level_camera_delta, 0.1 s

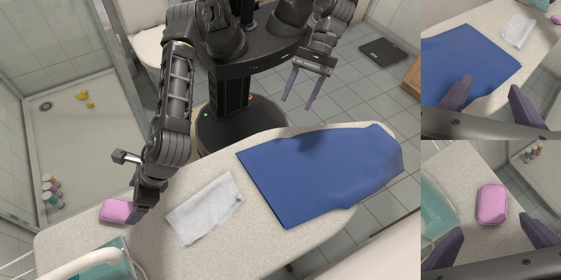R -227 662 258, -51 86 -7, -8 3 100, 93. L 224 607 532, -39 67 -63, -85 -1 52, 60. Camera 1625, -4 83 56, 100 4 0

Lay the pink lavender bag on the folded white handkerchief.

R479505503496512502500 L500500500
